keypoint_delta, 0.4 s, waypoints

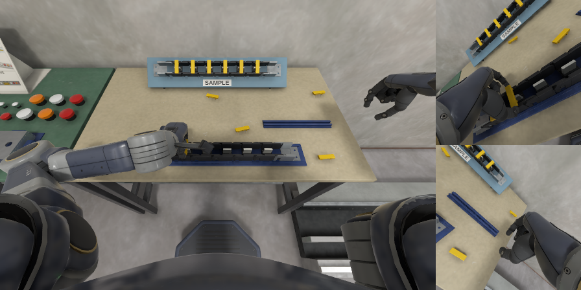R 440 341 331, 0 100 0, -17 0 99, 19, tips 15 23 124, 15 70 125, 7 43 74, -10 40 66, -22 39 59. L -110 463 283, 0 100 8, -1 8 -100, 33, tips 15 -14 124, 15 -79 125, 6 -45 63, -10 -42 56, -22 -41 51. Base. Head 0 58. Camera 1372, 0 85 53, 100 0 0

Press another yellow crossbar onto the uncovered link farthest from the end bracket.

R500500500500500496498500505t500500500i500499500m500500500r500500500l500500500 L500504501499499510499503480t501483498i501517498m500500500r500500500l500500500 B500500500 E499499
